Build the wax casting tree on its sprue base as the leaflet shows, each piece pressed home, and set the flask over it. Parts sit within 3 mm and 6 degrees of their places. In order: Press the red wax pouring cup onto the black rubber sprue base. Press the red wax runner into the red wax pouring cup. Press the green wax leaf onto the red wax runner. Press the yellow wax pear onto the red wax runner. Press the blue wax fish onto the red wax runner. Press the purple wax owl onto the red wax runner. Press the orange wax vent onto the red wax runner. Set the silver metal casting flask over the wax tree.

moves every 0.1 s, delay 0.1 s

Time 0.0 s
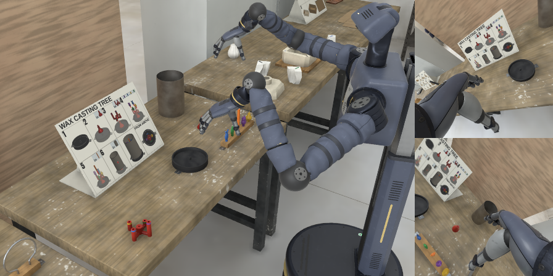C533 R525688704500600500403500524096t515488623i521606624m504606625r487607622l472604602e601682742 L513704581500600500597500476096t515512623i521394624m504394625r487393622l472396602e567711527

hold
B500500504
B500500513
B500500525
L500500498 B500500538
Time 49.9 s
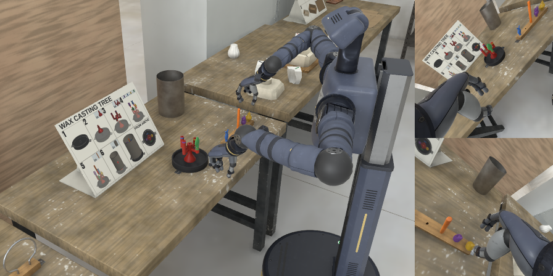C533 R548743705500600500416500554044t515517624i524576626m506576625r490540566l479539559e623683751 L515732561499600500566501425030t515476624i524431626m506430625r490459566l479461560e579669481

R505519501
R501513500
R500506500
hold
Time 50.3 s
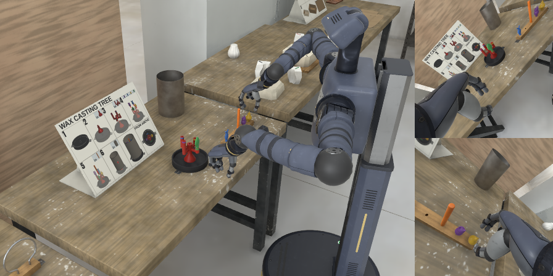C533 R549749705500600500416500554044t515517624i524576626m506576625r490540566l479539559e624685751 L515732561500600500566500425030t515476624i524431626m506430625r490459566l479461560e579669481

R500500500
hold
hold
R500506500
R500512500
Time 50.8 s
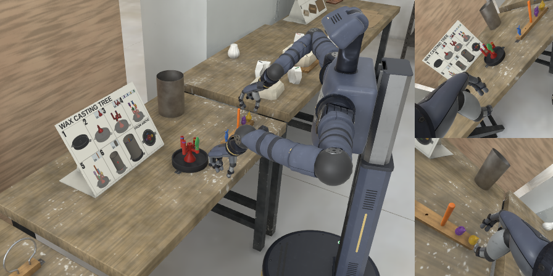C533 R549751705500600500416500554044t515517624i524576626m506576625r490540566l479539559e624685751 L515732561499600500566501425030t515476624i524431626m506430625r490459566l479461560e579669481

R500514500
R500513500
R501513500
R501512500e496500500
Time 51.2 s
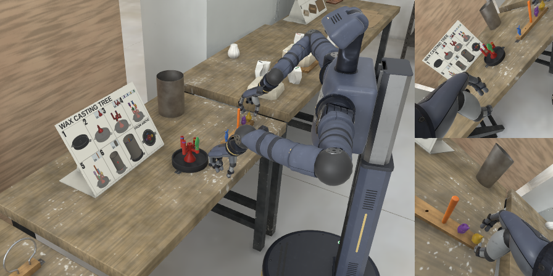C533 R549757705500600500416500554044t515517624i524576626m506576625r490540566l479539559e622687750 L515732561499600500566500425030t515476624i524431626m506430625r490459566l479461560e579669481

R500512500
R499511500
R501507500
hold
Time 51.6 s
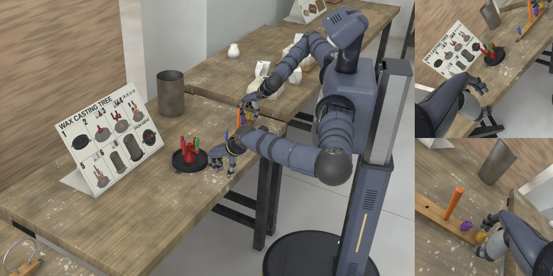C533 R549761705500600500416500554044t515517624i524576626m506576625r490540566l479539559e621687750 L515732561499600500566500425030t515476624i524431626m506430625r490459566l479461560e579669481

hold
R500500500t500504500i500495500m500496500
Rt500505500i500494500m500495500
Rt500505500i500494500m500495500
